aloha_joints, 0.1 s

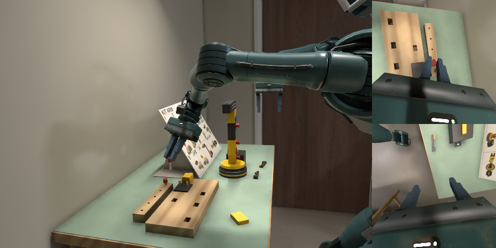R joints 121 56 -119 109 -75 82 -60, 431 -269 982, 0 0 -100, 95 31 0, 74. L joints 99 24 -117 79 74 -92 -33, 562 255 901, 15 58 -80, 99 -3 17, 14. Torso joints 363. Base. Camera 3 922 1164, 58 -79 -18, -81 -58 -5
[1.723, 0.421, -2.046, 1.386, 1.291, -1.608, -0.568, 0.12, 2.103, 0.981, -2.071, 1.904, -1.315, 1.436, -1.048, 0.67, 0.363, 0.000, 0.000, 0.000]

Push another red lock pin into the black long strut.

[1.764, 0.494, -1.982, 1.511, 1.331, -1.626, -0.400, 0.00, 2.103, 0.981, -2.071, 1.905, -1.316, 1.435, -1.047, 0.67, 0.363, 0.000, 0.000, 0.000]
